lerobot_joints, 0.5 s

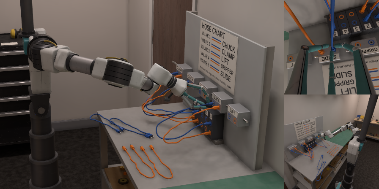R joints 93 55 -118 109 19 -50 46, 749 -261 217, 81 -1 -59, 41 73 55, 22, tips 0 -17 199, 15 9 200, -15 9 199. Torso joints 455. Base. Camera -143 -2156 1025, 28 90 -34, 96 -29 1
{"j1.pos": 92.7, "j2.pos": 55.2, "j3.pos": -117.9, "j4.pos": 109.5, "j5.pos": 19.4, "j6.pos": -49.5, "j7.pos": 45.8, "grip.pos": 13, "thumb_x.pos": 0.0, "thumb_y.pos": -17.3, "thumb_z.pos": 199.2, "index_x.pos": 14.9, "index_y.pos": 9.1, "index_z.pos": 199.7, "middle_x.pos": -14.8, "middle_y.pos": 8.8, "middle_z.pos": 199.5, "t1.pos": 455.5, "forward.pos": 0.0, "left.pos": 0.0, "turn_left.pos": 0.0}

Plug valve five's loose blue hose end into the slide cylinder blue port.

{"j1.pos": 74.1, "j2.pos": 55.4, "j3.pos": -114.6, "j4.pos": 99.8, "j5.pos": -35.5, "j6.pos": -55.3, "j7.pos": 68.2, "grip.pos": 12, "thumb_x.pos": 0.0, "thumb_y.pos": -17.7, "thumb_z.pos": 199.0, "index_x.pos": 14.6, "index_y.pos": 9.0, "index_z.pos": 199.6, "middle_x.pos": -14.5, "middle_y.pos": 8.6, "middle_z.pos": 199.4, "t1.pos": 456.7, "forward.pos": -0.1, "left.pos": 0.1, "turn_left.pos": 0.0}
